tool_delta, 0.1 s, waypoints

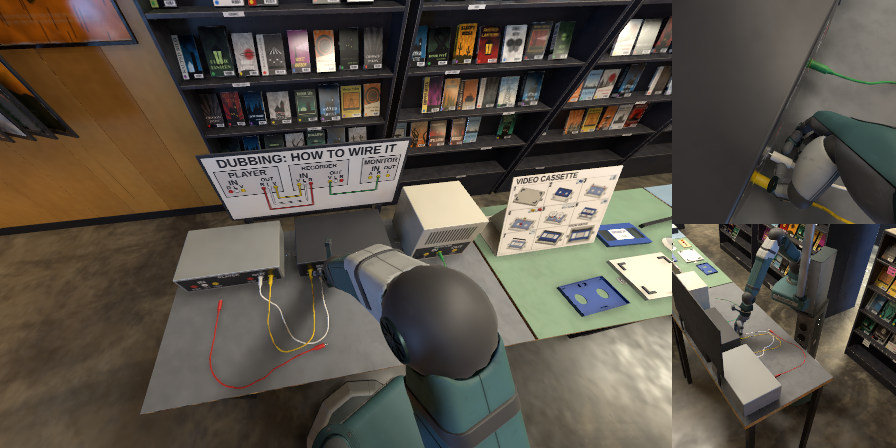R -58 719 342, -70 66 29, 70 70 10, 7, tips 17 31 106, 19 62 108, 6 44 67. Base. Head 57 51. Camera 750, 0 78 62, 100 0 0

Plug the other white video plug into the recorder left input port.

R489501495504507501499t500501500i500501500m500500506 B500500501 E498500
